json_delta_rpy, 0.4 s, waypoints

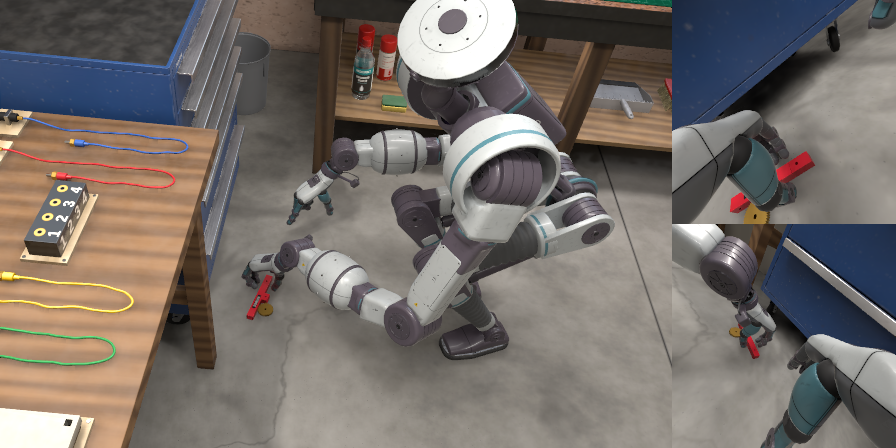R 453 -364 178, -1 0 -100, 99 15 -1, 84, tips 21 -13 151, 22 127 154, 8 54 93. L 621 -218 35, 0 0 -100, -86 50 0, 42, tips 21 -27 153, 30 -90 155, 5 -90 155. Base. Camera 801 1134 1734, -20 -67 -72, -97 21 7

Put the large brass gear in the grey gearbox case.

{"right": {"thumb": {"thumb_x": 0.8, "thumb_y": 0.6, "thumb_z": 0.4}, "index": {"index_x": 0.4, "index_y": 2.3, "index_z": -0.8}, "middle": {"middle_x": -0.3, "middle_y": -0.6, "middle_z": 0.2}}, "left": {"position": {"x": 0.2, "y": 0.4, "z": -19.3}, "rotation": {"roll": -0.1, "pitch": -0.1, "yaw": 0.0}, "thumb": {"thumb_x": 0.2, "thumb_y": 0.3, "thumb_z": 0.0}, "index": {"index_x": 0.0, "index_y": -0.1, "index_z": 0.0}, "middle": {"middle_x": 0.0, "middle_y": -0.1, "middle_z": 0.0}}}
